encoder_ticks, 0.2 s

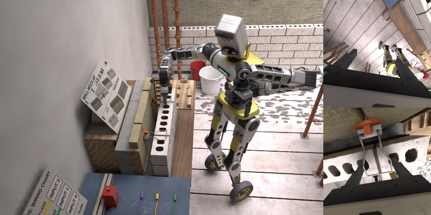R joints 62 54 -63 117 -103 101 -89, 388 -225 263, 0 0 -100, -55 -83 0, 80. L joints 13 127 19 110 137 -103 28, 279 336 559, 0 0 -100, 0 -100 0, 110. Torso joints 478. Base. Camera 986 1093 1470, -29 -69 -66, -89 45 -8
2751,2667,1336,3381,879,3192,1037,80,2193,3496,2261,3305,3607,878,2370,110,478,0,0,2048

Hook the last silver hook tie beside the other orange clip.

2748,2667,1335,3381,876,3189,1036,72,2193,3496,2261,3305,3607,878,2370,110,478,0,0,2048
